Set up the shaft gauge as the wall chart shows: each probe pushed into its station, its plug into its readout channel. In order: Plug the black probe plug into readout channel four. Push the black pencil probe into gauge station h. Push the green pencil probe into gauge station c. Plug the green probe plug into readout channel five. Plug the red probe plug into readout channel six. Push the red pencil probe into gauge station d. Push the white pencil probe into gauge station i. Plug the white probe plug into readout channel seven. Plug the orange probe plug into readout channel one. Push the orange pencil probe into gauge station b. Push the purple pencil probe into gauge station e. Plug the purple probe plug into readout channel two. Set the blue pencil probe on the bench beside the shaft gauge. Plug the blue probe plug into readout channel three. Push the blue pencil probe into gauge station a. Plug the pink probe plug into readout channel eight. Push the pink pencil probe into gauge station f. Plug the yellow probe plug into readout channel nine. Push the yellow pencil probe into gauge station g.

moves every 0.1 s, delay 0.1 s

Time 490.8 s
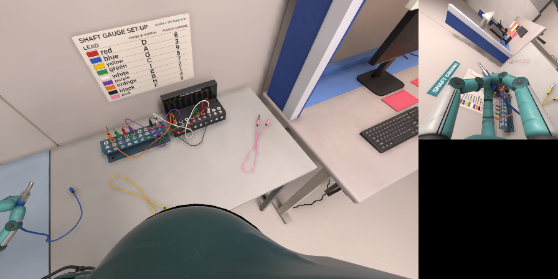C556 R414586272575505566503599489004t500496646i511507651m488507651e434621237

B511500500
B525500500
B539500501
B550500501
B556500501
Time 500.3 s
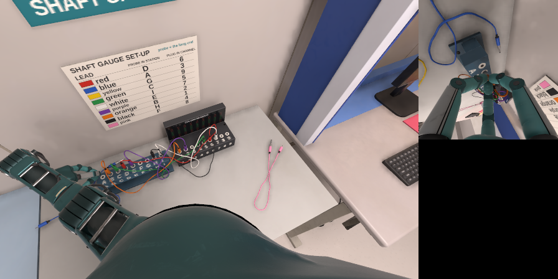C556 R391671324535577553524438575003t500490653i509505653m492505652e434611276

hold
hold
hold
hold
hold
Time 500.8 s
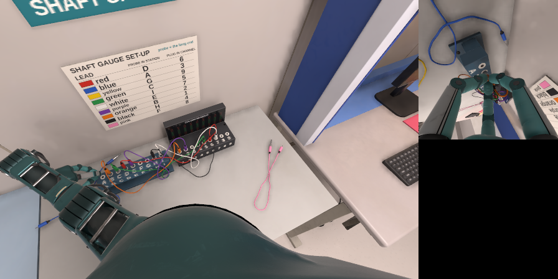C556 R392671324535577553524438575004t500490653i509505653m491505652e434611276

hold
hold
hold
R499492499499501502500t500496500i504502500m496502500
R496485497497502504500t500490500i509505500m491505500
R492488495495504508500t500488500i511506500m489506500
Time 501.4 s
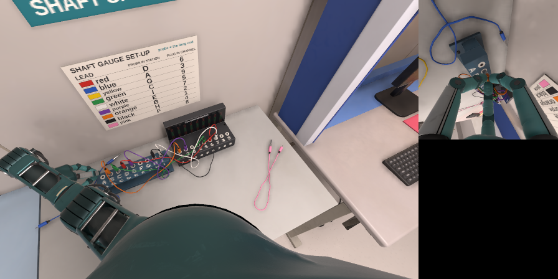C556 R391668324533580551527441576012t500485653i512507652m488507652e435612276

R489494492493505511500
R487498490491507512500
R485500489490507513500
R484500489489507514500
R484499488489507514500
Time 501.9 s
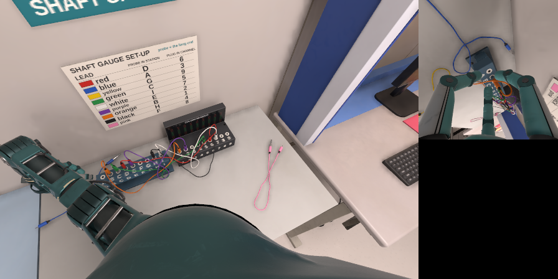C556 R384666318520591535545459579030t500477653i520512653m480512652e436613278

R485498489489508514500
R485498489489508513500
R485498489489508513500
R485499489489508514500
R486500489489507514500
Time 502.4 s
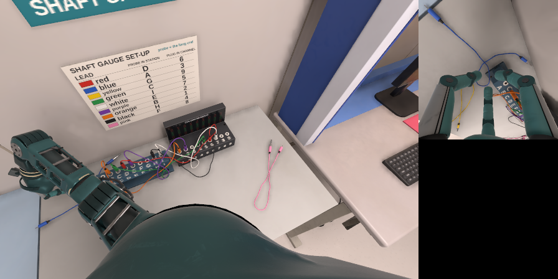C556 R374666311497599512565493575030t500477653i520512653m480512652e441616281

R486499489489507514500
R486500488489508513500
R486500488490508513500
R486500488490508514500
R486498488489508514500
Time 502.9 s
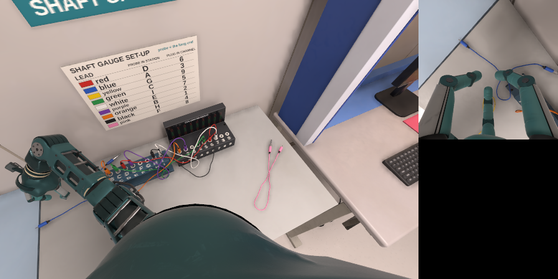C556 R365665304473596494573525563030t500477653i520512653m480512652e447622280

R486498488489508513500
R487498488489508513500
R487497487489508514500
R487497486490508514500
R488497486490508513500
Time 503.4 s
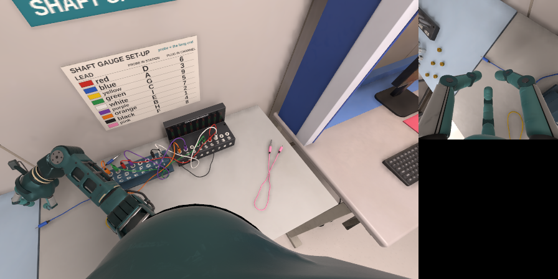C557 R357663296448584482572554544030t500477653i520512653m480512652e452629276

R488496486489508513500
R489496486490508512500
R491496488492507510500
R494496490494505508500
R496497493495504506500
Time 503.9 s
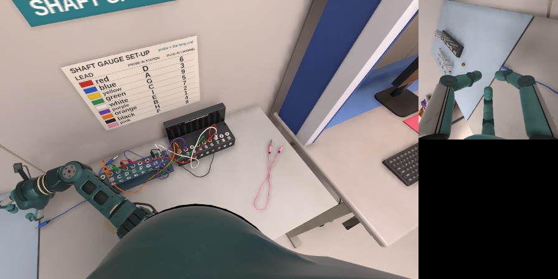C556 R351661289430568477564573524030t500477653i520512653m480512652e457634270

R497498495496503504500
R498499497498502502500
R499500498499501501500
R500500499
hold
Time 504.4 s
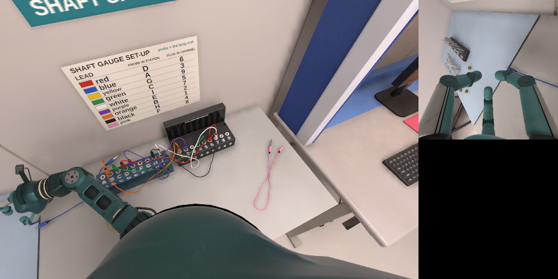C556 R350660288427564477561577519030t500477653i520512653m480512652e458635268

hold
R500501501
R500507500e500507500
R500514500e500515500
R500521500e500520500
R500525500e500520500
R500524500e500520500
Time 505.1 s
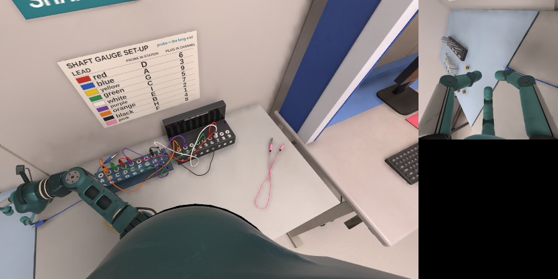C556 R350661288427564477561577519030t500477653i520512653m480512652e458636269

R500522500e500520500
R500520500e500520500
R500519500e500520500
R500518500e500520500
R500519500e500520500
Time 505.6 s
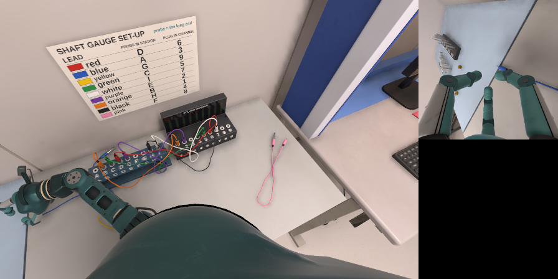C556 R350662288427564477561577519030t500477653i520512653m480512652e458636269

R500520500e500520500
R500520500e500520500
R500517500e500520500
R500510500e500518500
hold
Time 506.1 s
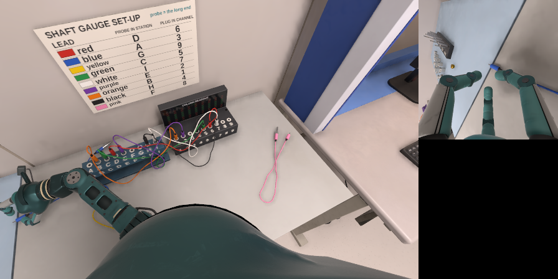C557 R350661288427564477561577519030t500477653i520512653m480512652e458636269

hold
R501500500
hold
hold
R491506500500499500500
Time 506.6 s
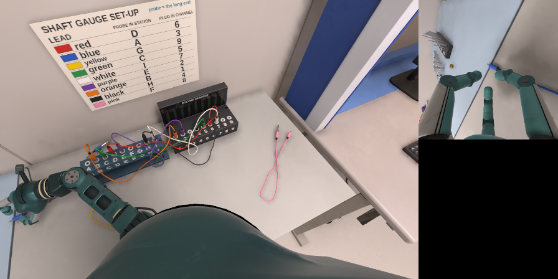C556 R350660288427564477561577519030t500477653i520512653m480512652e458635269

R482512500500497500500
R478515500500497500500
R479515501500497500500
R485513500
R493511498
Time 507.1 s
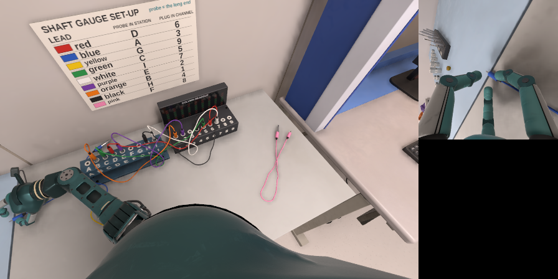C556 R342666288428564473560577522030t500477653i520512653m480512652e449627273

R498511498
R500509500
hold
R501505500
hold
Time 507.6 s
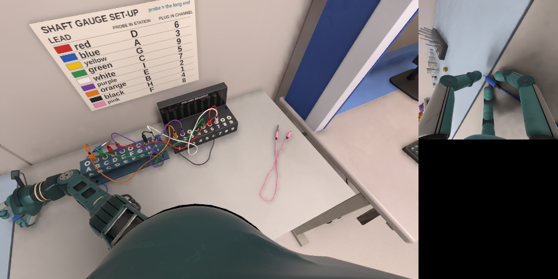C556 R339670288428564473560577522028t500477653i519511652m481511652e444623275

hold
Rm499501501
Ri502501501
hold
Rm498501501
hold
Ri503501501
Rt500503500i499500501m501500501
Rt500509500i494497501m506497501
Rt500512500i490494501m510494501
Rt500503499i496498499m504498499
Rt500506497i491495495m509495495
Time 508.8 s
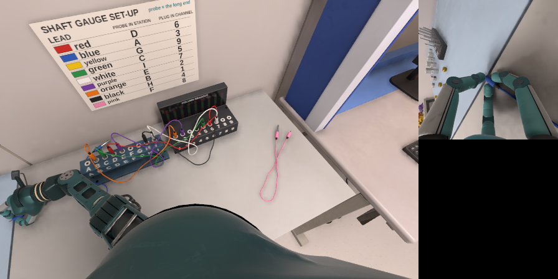C556 R339670288428564473560577522012t500487652i513508653m487508653e444623275

Rt500509495i486492491m514492491
Rt500512494i484491490m516490490
Ri484491490
Rt500503498
hold
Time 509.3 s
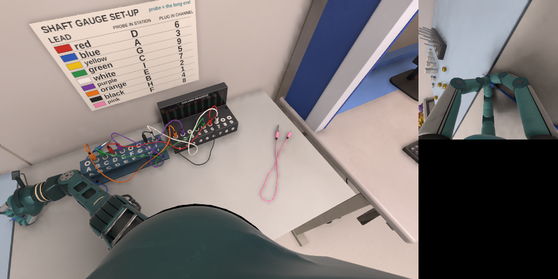C556 R339670287428564473560577522003t500497646i512507651m488507651e444623275

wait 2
R500497500
R500492500m516491490
R500488500
R500486500t500501500
R500482500
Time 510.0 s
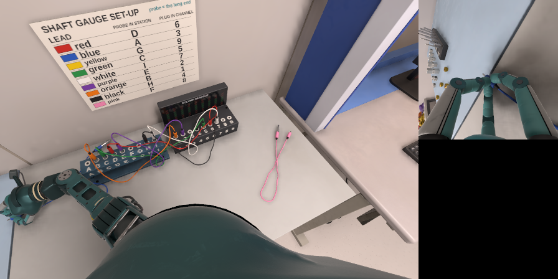C556 R340667287428564473560577522003t500497646i512507651m488507651e446625274

R500480500
R500482500
R500486500
R501491500
R500494500
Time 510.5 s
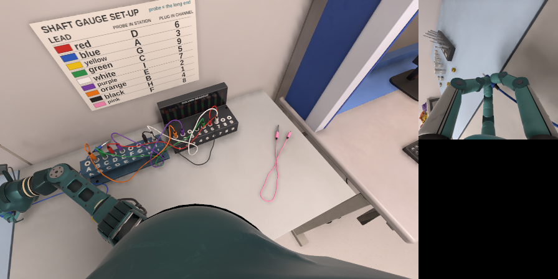C556 R339658287428564473560577522003t500497647i512507651m488507651e448627273

hold
R500499500
Rt500500499m516492490
Ri484492491m516492490
Ri484492491m516492490
